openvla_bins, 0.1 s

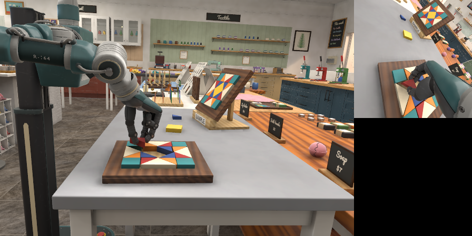R -98 53 668, -5 97 22, 63 -14 77, 17, tips 14 31 124, 23 63 125, 5 63 125, -10 43 56, -22 42 51. Base. Camera 261, 5 -97 -22

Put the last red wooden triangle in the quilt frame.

128 130 129 128 130 128 5 128 128 128 128 128 128 128 128 128 128 128 128 128 128 128 128 128 128
